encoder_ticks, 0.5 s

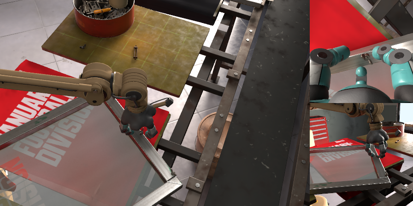R joints 23 81 98 0 84 102, 780 -322 56, 10 -4 -99, -57 -82 -2, 45, tips 0 -33 120, 28 16 119, -28 16 120. Torso joints 228. Camera 542 -850 1001, 27 52 -81, 92 -39 6
2313,2965,3161,2050,3002,3207,45,0,-33,120,28,16,119,-28,16,120,228

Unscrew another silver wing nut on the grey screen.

2313,2969,3157,2051,3002,3528,44,0,-32,119,28,15,119,-28,16,120,228
